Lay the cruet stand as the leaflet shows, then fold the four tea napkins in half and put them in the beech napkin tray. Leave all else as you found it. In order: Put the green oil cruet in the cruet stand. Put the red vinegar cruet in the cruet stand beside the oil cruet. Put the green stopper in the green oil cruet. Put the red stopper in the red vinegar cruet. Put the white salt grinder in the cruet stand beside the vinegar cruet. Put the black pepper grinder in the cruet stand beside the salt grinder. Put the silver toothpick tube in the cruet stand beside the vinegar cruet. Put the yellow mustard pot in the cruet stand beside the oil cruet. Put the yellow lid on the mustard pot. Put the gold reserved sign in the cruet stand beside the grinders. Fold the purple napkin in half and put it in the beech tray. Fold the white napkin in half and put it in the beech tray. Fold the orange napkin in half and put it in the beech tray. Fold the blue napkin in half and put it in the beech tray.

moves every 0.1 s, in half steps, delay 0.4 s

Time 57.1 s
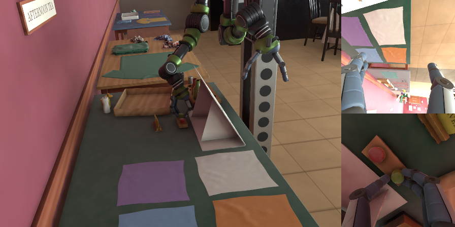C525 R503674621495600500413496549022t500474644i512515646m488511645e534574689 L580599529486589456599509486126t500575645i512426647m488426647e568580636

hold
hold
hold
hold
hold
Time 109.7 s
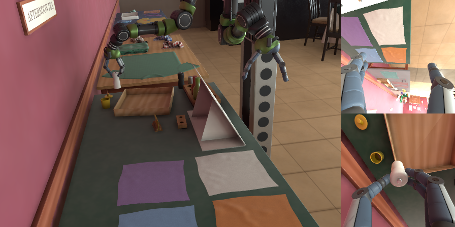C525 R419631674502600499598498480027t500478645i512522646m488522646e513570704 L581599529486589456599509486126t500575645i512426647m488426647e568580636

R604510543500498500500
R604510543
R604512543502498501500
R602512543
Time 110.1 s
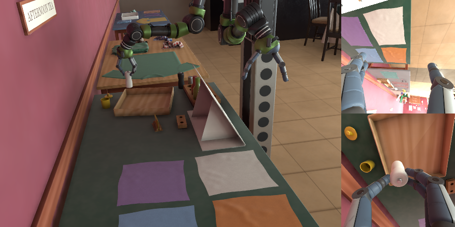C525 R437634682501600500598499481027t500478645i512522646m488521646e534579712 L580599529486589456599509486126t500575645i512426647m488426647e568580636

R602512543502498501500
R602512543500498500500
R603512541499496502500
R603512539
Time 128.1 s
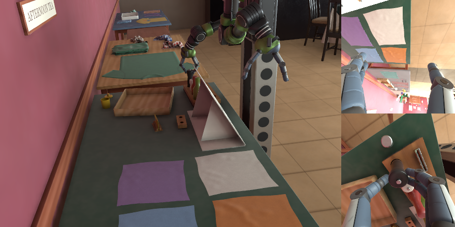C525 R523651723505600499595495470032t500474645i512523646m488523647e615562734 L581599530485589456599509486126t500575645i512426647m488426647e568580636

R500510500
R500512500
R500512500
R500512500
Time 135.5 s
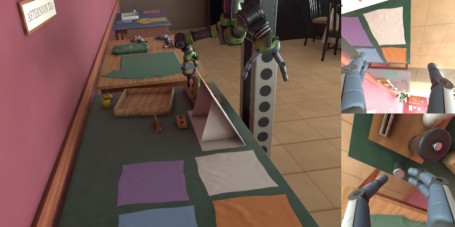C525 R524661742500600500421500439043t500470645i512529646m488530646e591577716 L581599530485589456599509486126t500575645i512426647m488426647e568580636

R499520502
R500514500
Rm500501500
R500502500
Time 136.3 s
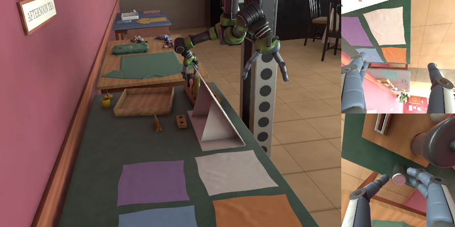C525 R524668742501600500421501439038t500472645i512527647m488527647e588578717 L581599530485589456599509486126t500575645i512426647m488426647e568580636

hold
Rt500505500i500494500m500495500
Rt500505500i500494500m500495500
Rt500505500i500494500m500495500
Rt500505500i500494500m500495500
Rt500500499i500499499m500498500
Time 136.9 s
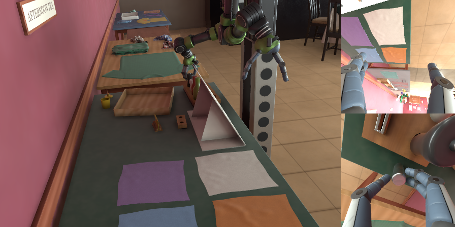C525 R524668743500600500421500439030t500476645i512523647m488523647e588578717 L581599530485589456599509486126t500575645i512426647m488426647e568580636

Rt500506498i500494498m500496499
Rt500513495i500490496m500492497
Rt500517493i500487495m500488495
Rt500516494i500487495
Ri500486495
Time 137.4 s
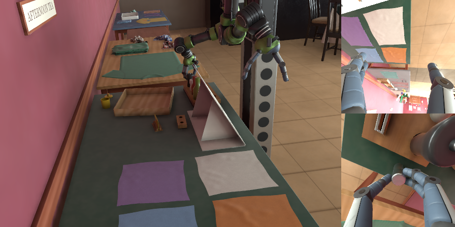C525 R524668743500600500421500439024t500478646i512519647m488520647e588578717 L581599530485589456599509486126t500575645i512426647m488426647e568580636

Rm500488496
hold
hold
R498484501500496500500
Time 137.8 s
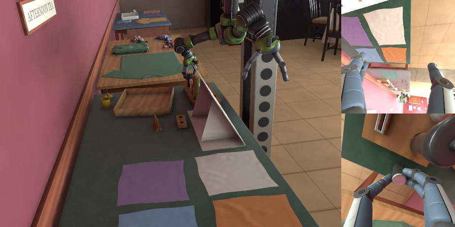C525 R524668743500600500421500439020t500481644i512518647m488519646e588578717 L581599530485589456599509486126t500575645i512426647m488426647e568580636

R493468502500490500500
R489446503500482500500
R485434502499474502500
R482436499499466502500
R478444498500462500500
R474454496500458500500
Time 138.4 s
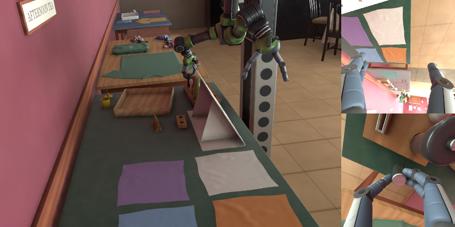C525 R524666743500600500422500437020t500481644i512518647m488519646e588578717 L581599530485589456599509486126t500575645i512426647m488426647e568580636

R474458496500456500500
R474460495500456500500
R474462495500456500500
R475462493500456500500
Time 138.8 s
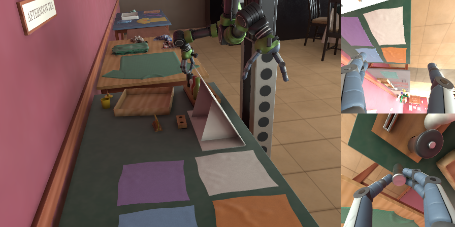C525 R521656743500600500433500425020t500481644i512518647m488519646e591577717 L581599530485589456599509486126t500575645i512426647m488426647e568580636

R477464493500456500500
R483466489500458500500
R487468486500458500500
R496472480499458502500
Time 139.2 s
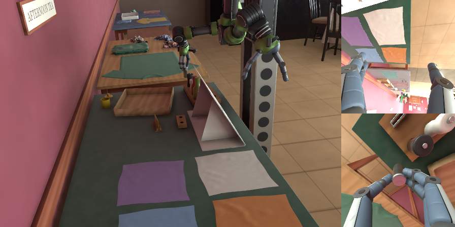C525 R517650742500600500453500412020t500481644i512518647m488519646e592576720 L581599530485589456599509486126t500575645i512426647m488426647e568580636

R503474476499456502500
R508478473499456502500
R508478471500456500500
R508478471500456500500
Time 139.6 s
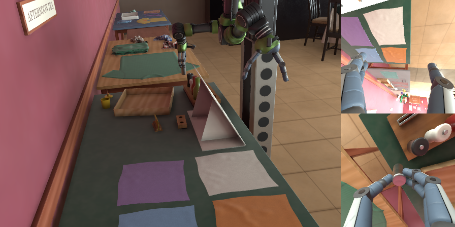C525 R513644740500600500475500403020t500481644i512518647m488519646e594576722 L581599530485589456599509486126t500575645i512426647m488426647e568580636

R508478471500456500500
R508478471500456500500
R508478471500456500500
R511480470500458500500
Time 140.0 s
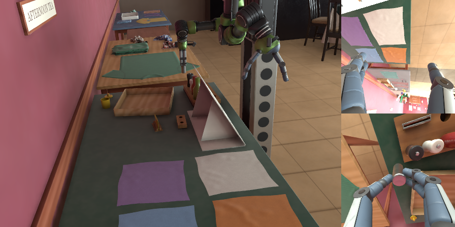C525 R514640736500600500499500400020t500481644i512518647m488519646e599573726 L581599530485589456599509486126t500575645i512426647m488426647e568580636

R513480469499458502500
R522484467498458499500
R529488465498456499500
R537494461498456499500
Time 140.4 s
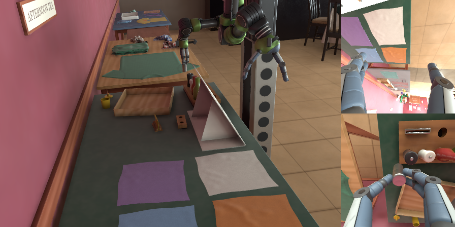C525 R515636731500600500526500404020t500481644i512518647m488519646e604570734 L581599530485589456599509486126t500575645i512426647m488426647e568580636

R542498456500456500500
R547500455500456500500t500514496m500487496
R548500456500456500500
R548498456498456499500
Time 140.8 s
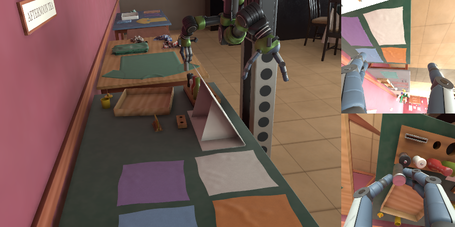C525 R518634726500600500546500411020t500481644i512518647m488519646e606568741 L581599530485589456599509486126t500575645i512426647m488426647e568580636

R548500456498456499500
R549500454498458499500
R550504452500460500500
R551510446500464500500
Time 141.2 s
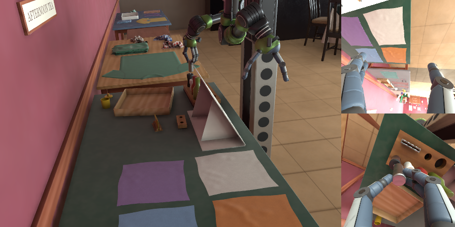C525 R525634719500600501566501425020t500481645i512518647m488518646e603563759 L581599530485589456599509486126t500575645i512426647m488426647e568580636

R553520441501468498500
R555528435499472498500
R554536430499478498500
R550548436
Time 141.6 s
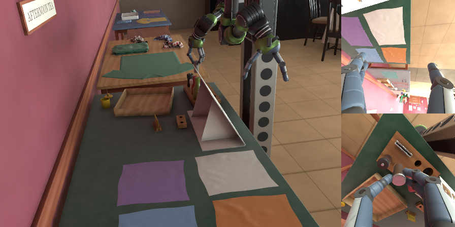C525 R534634711499600500583501444020t500481645i512518647m488518646e578561780 L581599530485589456599509486126t500575645i512426647m488426647e568580636

R541558445499494498500
R530574461499504496500
R518582474500512494500
R510578486498514493500
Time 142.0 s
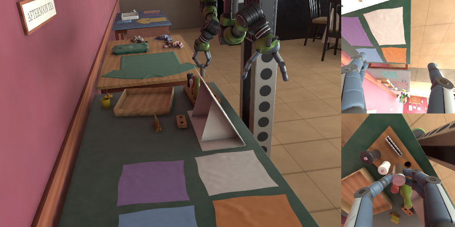C525 R541638703500600500590500456020t500481645i512518647m488518646e558564779 L580599530486589456599509486126t500575645i512426647m488426647e568580636

R505564491498514493500
R501540496
R501520498
hold
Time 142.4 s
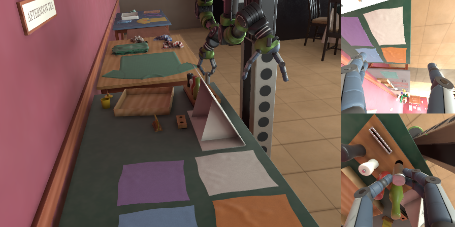C525 R547650695502600499590498455020t500481645i512518647m488518646e553571769 L581599530485589456599509486126t500575645i512426647m488426647e568580636

hold
hold
hold
hold
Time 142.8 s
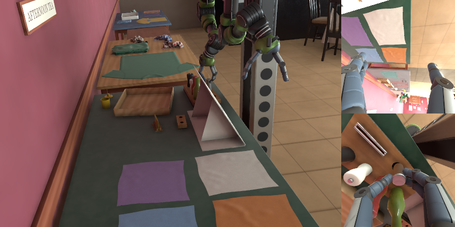C525 R547657694504600498587496451020t500481645i512518647m488518646e555572767 L581599530485589456599509486126t500575645i512426647m488426647e568580636

R500502500501500502500
R498506501502500507500
R498508501
R498508499502500507500
R498504499
hold
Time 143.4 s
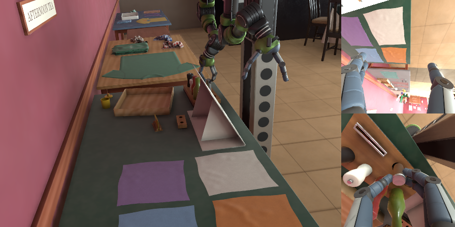C525 R547657694504600499587496451020t500481645i512518647m488518646e555572767 L581599530485589456599509486126t500575645i512426647m488426647e568580636

R500500500
hold
hold
hold
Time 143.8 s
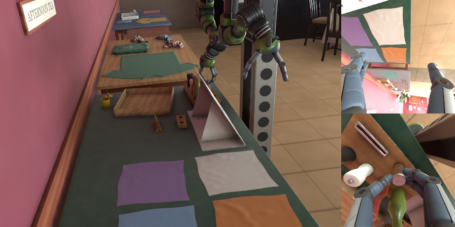C525 R546659694500600500587500451020t500481645i512518647m488518646e553572766 L581599530485589456599509486126t500575645i512426647m488426647e568580636

R500502500
R500504500
R500506500
R502506499
R502506499
R502508499
R500508500
R500510500
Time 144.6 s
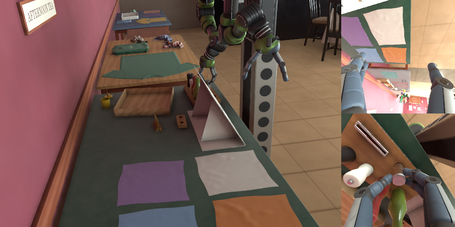C525 R546659694500600500587500451020t500481645i512518647m488518646e553572766 L581599530485589456599509486126t500575645i512426647m488426647e568580636

R499512502
R500514500
R500514500
R502514501
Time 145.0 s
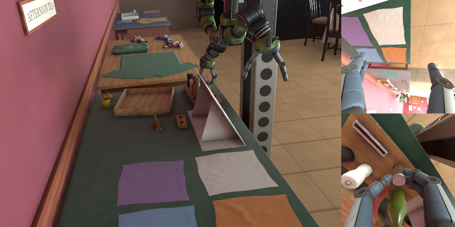C525 R546660694500600500587500451020t500481645i512518647m488518646e553573765 L581599530485589456599509486126t500575645i512426647m488426647e568580636

R502514501
R502512501
R500510500
R500506500
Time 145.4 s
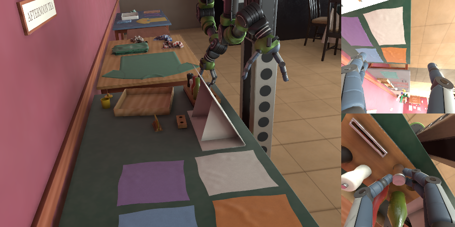C525 R546662694500600500587500451020t500481645i512518647m488518646e553573764 L581599530485589456599509486126t500575645i512426647m488426647e568580636

hold
hold
Rt500511496i500490497m500491497
Rt500504499i500497499m500497499
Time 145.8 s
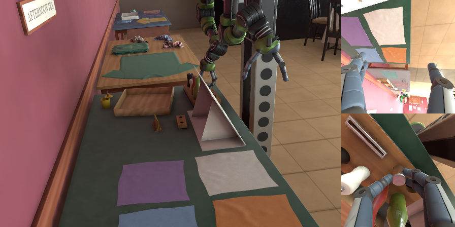C525 R546665694500600500587500451020t500481645i512518647m488518646e553573764 L581599530485589456599509486126t500575645i512426647m488426647e568580636

Rt500499500i500501500m500501500
Rt500498500i500502500m500502500
Rt500497500i500503500m500503500
Rt500496500i500504500m500504500
Rt500491500i500510500m500509500
Rt500493500i500508500m500507500
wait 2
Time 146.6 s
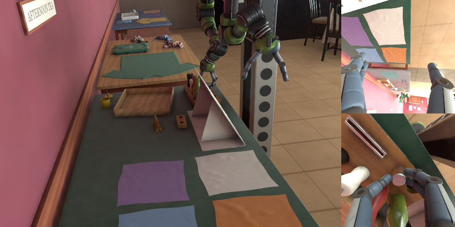C525 R546665694500600500587500451028t500477645i512522647m488522647e553573764 L581599530485589456599509486126t500575645i512426647m488426647e568580636

hold
hold
R502480501500498500500
R502458501500494500500
R503426503500488500500
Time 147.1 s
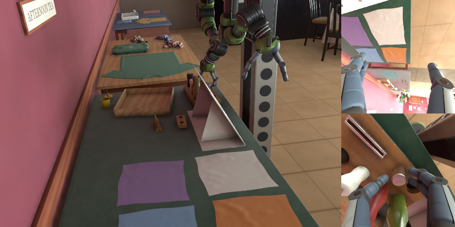C525 R546665694500600500587500451042t500470646i512529647m488529647e553573763 L581599530485589456599509486126t500575645i512426647m488426647e568580636

R501404504500484500500
R493394508500482500500
R479396515500480500500
R456412521500476500500
R435430529500474500500t500496500i500504500m500504500
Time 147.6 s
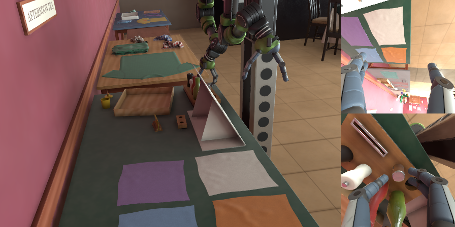C525 R546658694500600500589500454042t500470646i512529647m488529647e552571767 L581599530485589456599509486126t500575645i512426647m488426647e568580636

R418450532500474500500t500488500i500512500m500513500
R411464532499476502500t500488500i500512500
R405474526501480502500t500491500
R397478518501484504500
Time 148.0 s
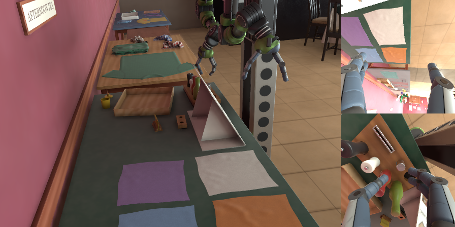C525 R543642697501600500594499465042t500470646i512530647m488529647e558567775 L581599530485589456599509486126t500575645i512426647m488426647e568580636

R386484506
R378488497499494504500
R372494489
R371494485
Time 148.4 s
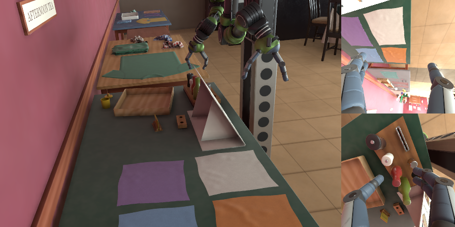C525 R531637701502600500597498476065t500459646i512540647m488540647e579564775 L581598530485589456599509486126t500575645i512426647m488426647e568580636

R371496485
R373494484
R375496484
R376494482
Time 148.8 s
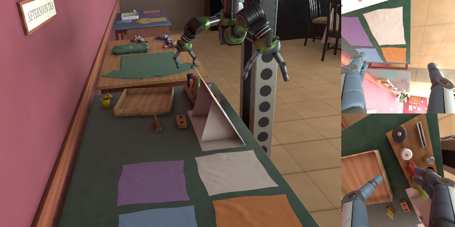C525 R510635700501600500598499481067t500457646i512542647m488541647e593572749 L581599529485589456599510486126t500575645i512426647m488426647e568580636

R376494482500500500500
R376494482
R376494482
R378494483
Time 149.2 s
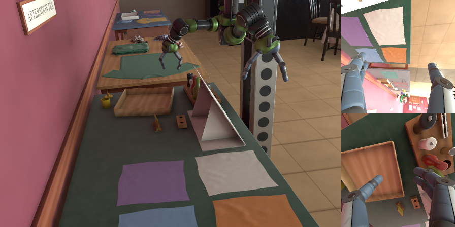C525 R490634698501600500598499481067t500457646i512542647m488541647e580579735 L581599530485589456599509486126t500575645i512426647m488426647e568580636

R378494483
R378494483
R378494483
R378494483
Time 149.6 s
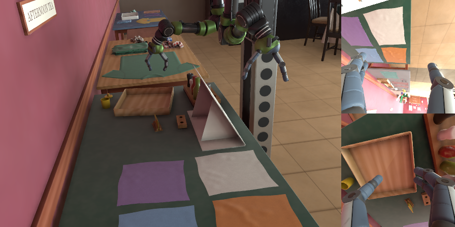C525 R470634695501600500598499481067t500457646i512542647m488541647e563583725 L581599529485589456599509486126t500575645i512426647m488426647e568580636

R378494483
R378494483
R378494483
R378494483500500500500
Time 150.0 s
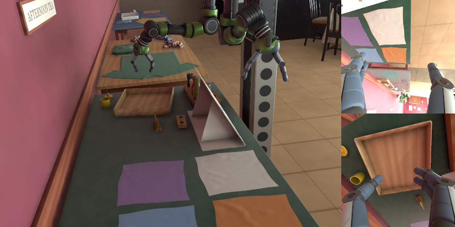C525 R453633692501600500598499481067t500457646i512542647m488541647e550583719 L580599529485589456599509486126t500575645i512426647m488426647e568580636

R380494483
R378492481
R380492481
R378492483
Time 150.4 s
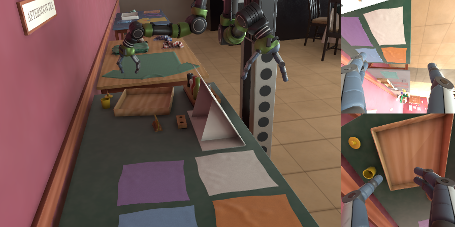C525 R433633689501600500598499481067t500457646i512542647m488541647e531579713 L580599529486589456599509486126t500575645i512426647m488426647e568580636

R389492486
R408494487
R436494491
hold
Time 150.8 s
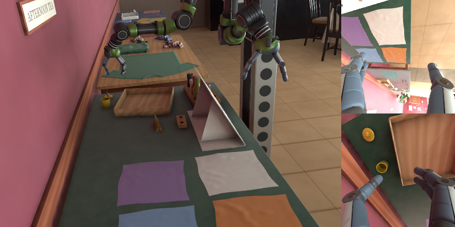C525 R413632686502600500598498481067t500457646i512542647m488541647e512570708 L580599529485589456599509486126t500575645i512426647m488426647e568580636

hold
hold
hold
R502498501
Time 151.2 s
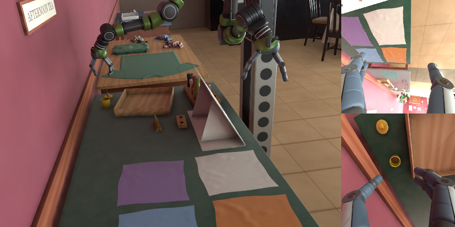C525 R396631683502600500598498481067t500457646i512542647m488541647e492554703 L580599529486589456599509486126t500575645i512426647m488426647e567580636

hold
hold
hold
R502504501e496504499 L502506501e502506501
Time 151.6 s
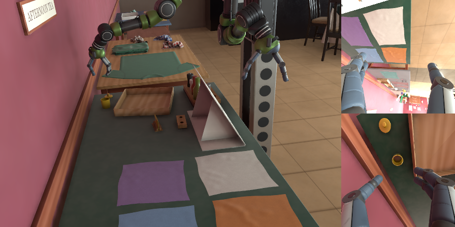C525 R395631683501600500598499481067t500457646i512542647m488541647e492554703 L581599529485589456599509486126t500575645i512426647m488426647e568580636

R504516501e496514499 L504516501e502518501
R503532503e496530499 L504532501e502534501
R503546503e496542499 L501546502e501546502
R501560502e494546498 L501562502e503552505
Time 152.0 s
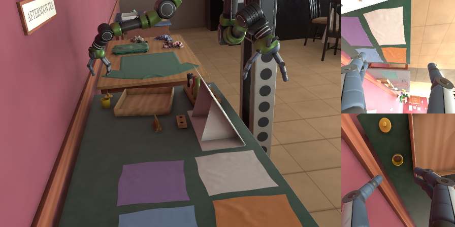C525 R395631683501600500598499481067t500457646i512542647m488541647e492554703 L580599529486589456599509486126t500575645i512426647m488426647e568580636

R502566501e492548498 L501568502e502554507
R502564501e494550498 L502564501e501556504
R502558501e496552499 L502558501e502556501
R504556501e498554499 L504556501e502556501
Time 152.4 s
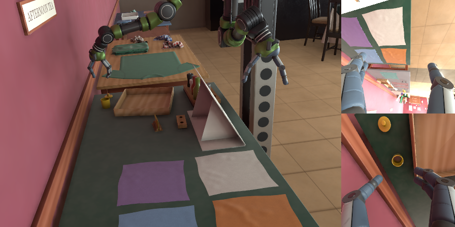C525 R395636683501600500598499481067t500457646i512542647m488541647e492557703 L581603529486589456599509486126t500575645i512426647m488426647e567584636

R504552501e498554499 L504552501e502556499
R504552501e498554499 L504554501e502556501
R502552501e498552499 L502554501e502556501
R502554501e496552499 L502554501e502556501
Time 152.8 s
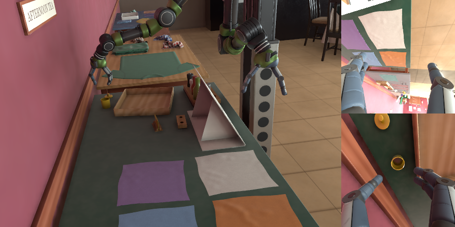C525 R395646683501600500598499481067t500457646i512542647m488541647e491566703 L580613529486589456599509486126t500575645i512426647m488426647e567593637

R502552501e498552499 L502554501e502556501
R502552501e498552499 L502554501e502556501
R501552502e498554499 L502552501e502556501
R503554503e498554499 L501554502e502556501
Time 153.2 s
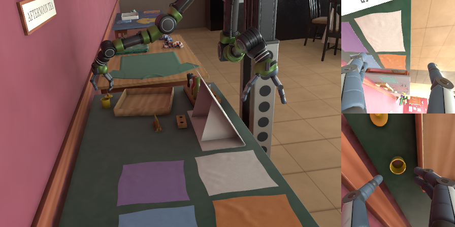C525 R395656683501600500598499481067t500457646i512542647m488541647e491577703 L581623529486589456599509486126t500575645i512426647m488426647e567604637

R503552503e498554499 L501552502e502556499
R502544501e502556501 L501546502e503556497
R502532501e502550501 L502534501e502550494
hold
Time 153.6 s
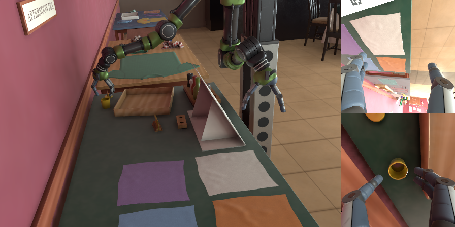C525 R395665683501600500598499481067t500457646i512542647m488541647e491586703 L581632529486589456599509486126t500575645i512426647m488426647e567613637

hold
hold
hold
Rt500505500i500495500m500495500
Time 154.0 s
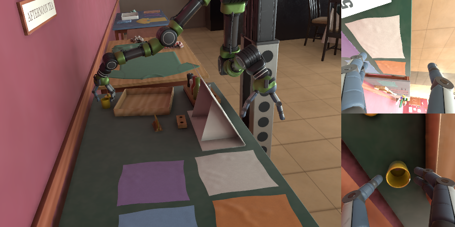C525 R395672683501600500598499481067t500457646i512542647m488541647e492594703 L580639530486589456599509486126t500575645i512426647m488426647e568621636

hold
Rt500505500m500495500
Rt500505500i500495500m500495500
Rt500505500i500495500m500495500
Rt500505500i500495500m500495500
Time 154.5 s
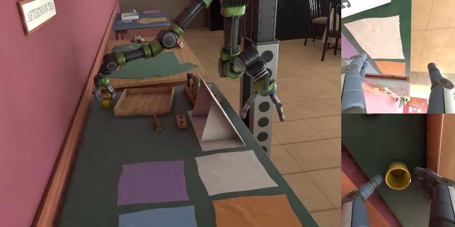C525 R395672683501600500598499481063t500459646i512540647m488540647e492594703 L580640529486589456599509486126t500575645i512426647m488426647e568621636

Rt500505500i500495500m500495500
Rt500502500i500494500m500495500
Rt500499500i500494500m500495500
Rt500502500i500499500m500499500
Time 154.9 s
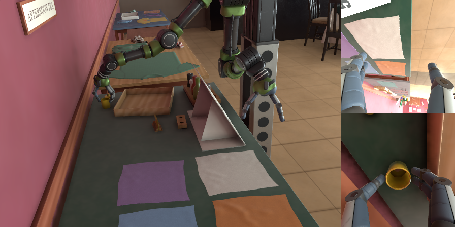C525 R395672683501600500598499481053t500464646i512535647m488535647e492594703 L580640529486589456599509486126t500575645i512426647m488426647e568621636

Rt500510498i500495499m500495499
Rt500517496i500491498m500491498
Rt500519495i500488497m500488497
Rt500517495i500487496
